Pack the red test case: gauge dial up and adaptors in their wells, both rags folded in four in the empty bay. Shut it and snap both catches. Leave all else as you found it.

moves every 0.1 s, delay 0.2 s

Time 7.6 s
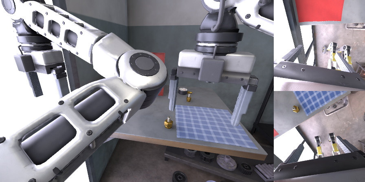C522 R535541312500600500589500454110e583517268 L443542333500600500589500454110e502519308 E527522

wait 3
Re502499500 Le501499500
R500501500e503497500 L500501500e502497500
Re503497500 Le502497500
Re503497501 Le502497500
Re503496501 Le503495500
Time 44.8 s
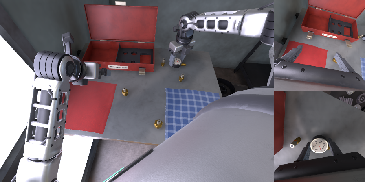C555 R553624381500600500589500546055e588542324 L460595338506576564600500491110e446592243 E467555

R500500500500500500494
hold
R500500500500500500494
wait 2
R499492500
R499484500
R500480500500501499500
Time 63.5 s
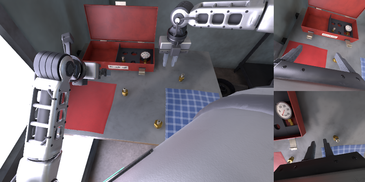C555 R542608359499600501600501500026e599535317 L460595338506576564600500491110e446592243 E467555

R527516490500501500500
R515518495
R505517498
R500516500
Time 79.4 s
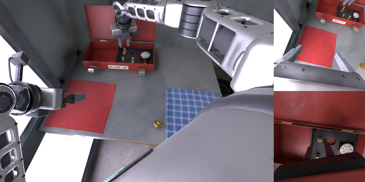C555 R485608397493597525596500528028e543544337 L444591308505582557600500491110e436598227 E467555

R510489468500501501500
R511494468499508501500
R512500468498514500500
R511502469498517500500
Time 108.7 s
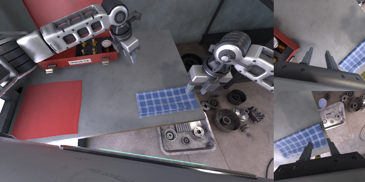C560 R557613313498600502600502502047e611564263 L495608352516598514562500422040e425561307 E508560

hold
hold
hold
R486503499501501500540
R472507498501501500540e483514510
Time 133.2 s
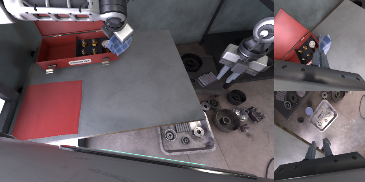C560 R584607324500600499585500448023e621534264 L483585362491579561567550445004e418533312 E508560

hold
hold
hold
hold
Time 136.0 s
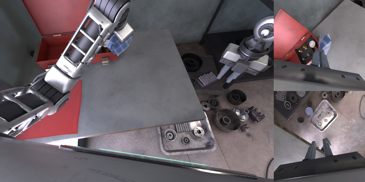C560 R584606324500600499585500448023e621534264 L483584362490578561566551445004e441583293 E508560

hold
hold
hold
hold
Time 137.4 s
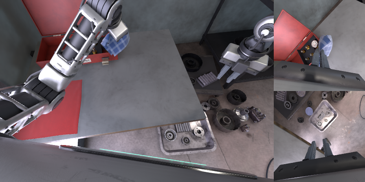C560 R584606324500600499585500448023e621534264 L477583363491579561561553441004e436581294 E508560

L461498512499507506500
L459500513499507505500
L459500513499507505500
L458500512499507506500
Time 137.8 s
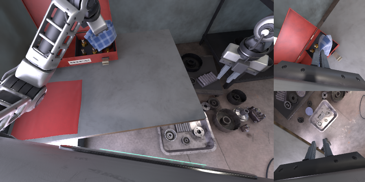C560 R584606324500600499585500448023e621534264 L462581368491579561549557434004e424578293 E508560

L458500512499507506500
L459499512500507505500
L462499510500507505500e481493492
L477500506e490496495
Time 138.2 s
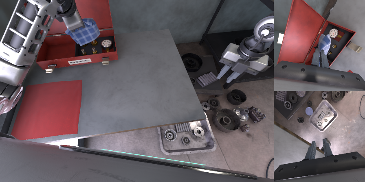C560 R584606324500600499585500448023e621534264 L444581373491579560537559428004e412574290 E508560

L493500502500501501500
hold
hold
hold
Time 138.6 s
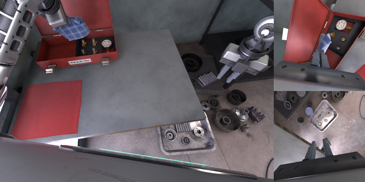C560 R584606324500600499585500448023e621534264 L433581376491579561529560426004e406572288 E508560

hold
hold
hold
hold
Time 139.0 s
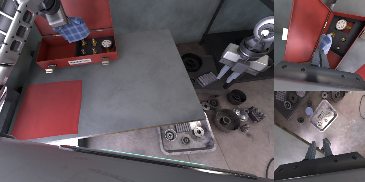C560 R584607324500600499585500448023e621534264 L433581376491579561529560426004e406572288 E508560

hold
hold
hold
hold
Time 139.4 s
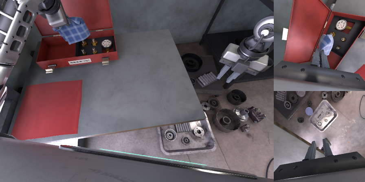C560 R584607324500600499585500448023e621534264 L433581376491579561529560426004e406572288 E508560

hold
hold
hold
hold
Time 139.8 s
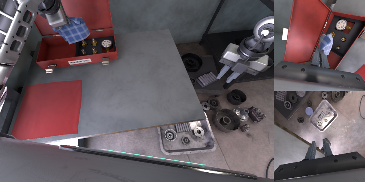C560 R584607324500600499585500448023e621534264 L433581376491579561529560426004e406572288 E508560

hold
hold
hold
hold
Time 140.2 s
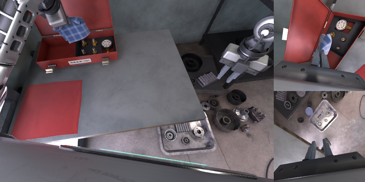C560 R584607324500600499585500448023e621534264 L433581376491579561529560426004e406572288 E508560

hold
hold
hold
hold
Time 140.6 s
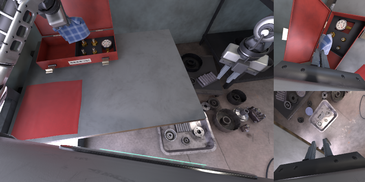C560 R584607324500600499585500448023e621534264 L433581376491579561529560426004e406572288 E508560

Le508507500
Le519515500
Le525518500
L500501500500500501500e526517501
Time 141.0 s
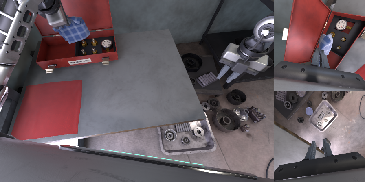C560 R584607324500600499585500448023e621534264 L433581376491579561529560426004e408573288 E508560

Le527515501
Le525512501
hold
hold
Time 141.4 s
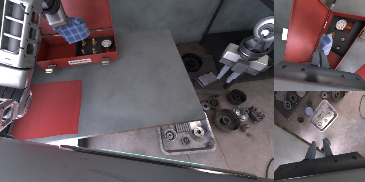C560 R584607324500600499585500448023e621534264 L433581376491579561529560426004e419580288 E508560

hold
hold
hold
L489500503499502501500
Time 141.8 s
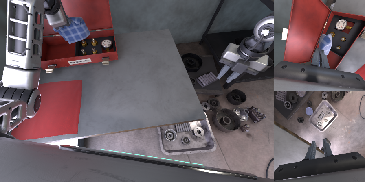C560 R584606324500600499585500448023e621534264 L433581376491579561529561426004e423582288 E508560

L477500506499504503500
L473500507499505503500
L474500507499505503500
L475500507499504503500e491493501
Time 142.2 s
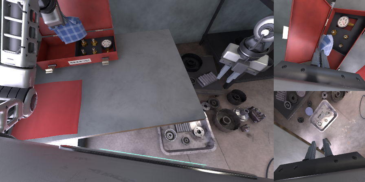C560 R584607324500600499585500448023e621534264 L428581378491579560526560424004e420580288 E508560

L475500507499504503500e492493502
L478503508498503502500
L480505509498501501500
L481506508498501501500
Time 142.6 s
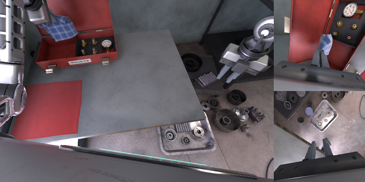C560 R584607324500600499585500448023e621534264 L417581381492580559518560422004e415577289 E508560

L482506508498501501500
L489511506498501500500
L496516505498500500500
L499518505497500500500
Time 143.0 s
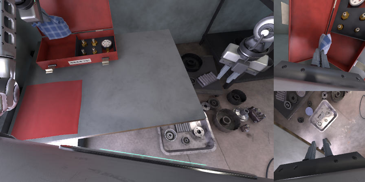C560 R584607324500600499585500448023e621534264 L408584385492582556516557419004e412574291 E508560

L500517505497500500500
L500517504497500500500
L500516504497500500500
L500510503
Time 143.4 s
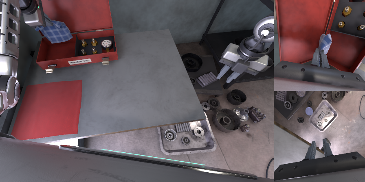C560 R584607324500600499585500448023e621534264 L407591387492584553516554417004e413573292 E508560

hold
hold
hold
hold
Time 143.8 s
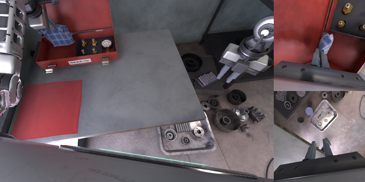C560 R584607324500600499585500448023e621534264 L407596388492586551516551416004e414573293 E508560

L499500500
L497504503
L495508506500501499500
L497510503
L499511499498500500500
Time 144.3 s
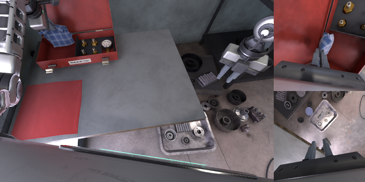C560 R584607324500600499585500448023e621534264 L406598390493586551516551416004e414573293 E508560

L501512495497500500500
L502512493496500499500
L502515488494500499500
L502516484493500499500
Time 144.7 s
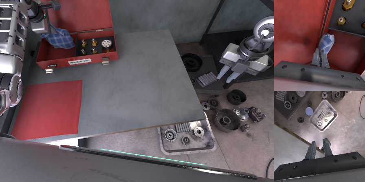C560 R584607324500600499585500448023e621534264 L406603388493588547516548414004e414574292 E508560

L502517482493500499500
L501518481493500499500
L502518481493500499500
L503518481493500499500
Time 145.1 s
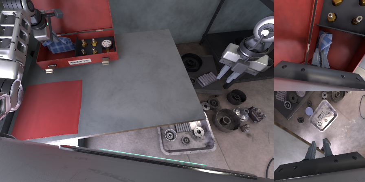C560 R584607324500600499585500448023e621534264 L407609381495592539517539410004e414575290 E508560

L504517481493500499500
L503515482493500499500
L503512484493500499500
L502510487493501499500
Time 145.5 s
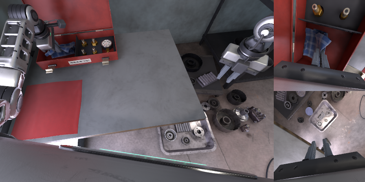C560 R584607324500600499585500448023e621534264 L408618372496596528518528406004e413579286 E508560

L502507490494501499500
L501505493496500499500
hold
L500501499499500500500
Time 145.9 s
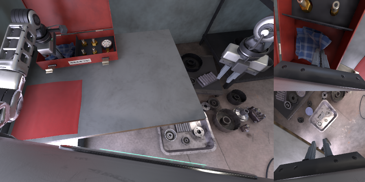C560 R584607324500600499585500448023e621534264 L409621368497598521517521404004e413579285 E508560

hold
hold
hold
L501499501495499499540
L501499501490499498540
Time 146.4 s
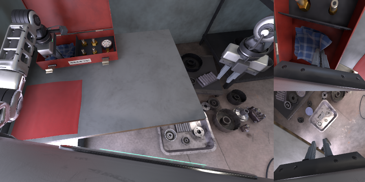C560 R584607324500600499585500448023e621534264 L409621367497598519517519403004e413579285 E508560

L500500501489500498540
L500500500491500499518
L500499500495500499500
hold
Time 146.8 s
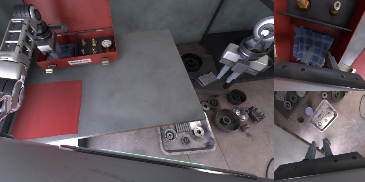C560 R584607324500600499585500448023e621534264 L409621367500600508518508402044e415575292 E508560

hold
hold
hold
R481500497499504502540 L500490500501500501500
R461500495498508504540 L500480500502500501500
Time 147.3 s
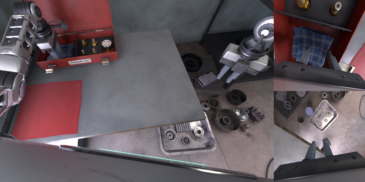C560 R584607324500600499585500448023e621534264 L409621367500600503518503402052e416573294 E508560

R454500495497509504540 L499477499502500501500
R454501495497509505540e486503519 L499477500503500501500e498501499
R452502494497509505540 L499477503506500501500
R451502494497509505513 L498479506509500502500
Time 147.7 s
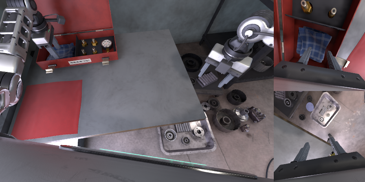C560 R566607322493600496578503437097e616536271 L409611367499600507518507402052e414573293 E508560

R450502495497509505500 L497481506511500502500
R451502496497509505500 L498483505511500501500
R452502495497510506500 L499489503506500501500
R453503494497510506500
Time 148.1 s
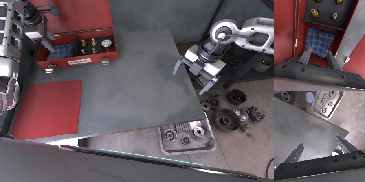C560 R544607319485599493568505427110e608539280 L408602370496597523518523404052e412575290 E508560

R454502494497509505500
R453502494497509505500e476506516
R453502495497509505500
R454502495497509505500
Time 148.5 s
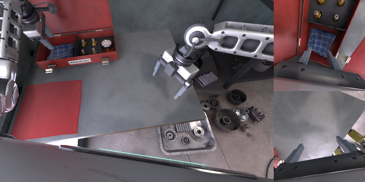C560 R525608317477597491557506418110e601543286 L408601370496597524518524405052e412575290 E508560

R453502495497509505500
R452502495497509505500
R453501494497509505500
R454499494497510505500
